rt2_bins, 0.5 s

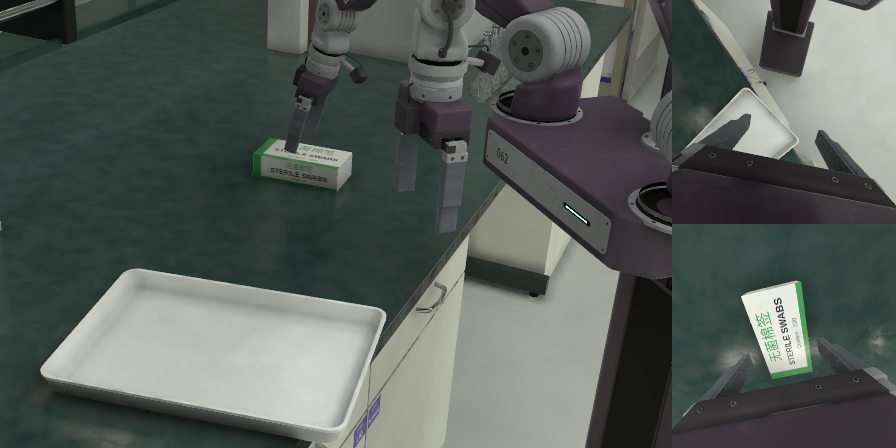R 293 -649 937, 19 -16 -97, 63 78 0, 110. L 380 75 1144, 0 0 -100, 0 100 0, 110. Camera 907 1096 1695, -33 -83 -46, -94 35 4

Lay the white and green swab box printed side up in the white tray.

0 128 128 126 128 127 127 0 127 129 128 128 128 128 0
